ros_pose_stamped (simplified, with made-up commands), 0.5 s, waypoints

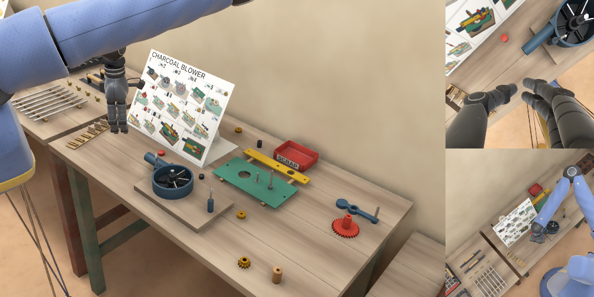R 488 19 156, 0 0 -100, -58 -81 0, 8, tips 0 -16 177, 15 15 178, -15 14 178. Base. Camera -59 -1086 889, 55 62 -56, 76 -65 4
pose: {position: {x: 0.4876, y: 0.0195, z: 0.1564}, orientation: {x: 0.952, y: -0.307, z: 0.001, w: 0.002}}
gripper: {position: 0.0078}
thumb: {thumb_x: 0.0000, thumb_y: -0.0160, thumb_z: 0.1768}
index: {index_x: 0.0152, index_y: 0.0145, index_z: 0.1779}
middle: {middle_x: -0.0152, middle_y: 0.0142, middle_z: 0.1780}
base: {forward: 0.0000, left: 0.0000, turn_left: 0.000}

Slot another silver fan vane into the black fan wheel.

pose: {position: {x: 0.4837, y: 0.2134, z: 0.1220}, orientation: {x: 0.846, y: -0.534, z: 0.000, w: -0.003}}
gripper: {position: 0.0084}
thumb: {thumb_x: 0.0000, thumb_y: -0.0156, thumb_z: 0.1768}
index: {index_x: 0.0152, index_y: 0.0146, index_z: 0.1778}
middle: {middle_x: -0.0152, middle_y: 0.0147, middle_z: 0.1787}
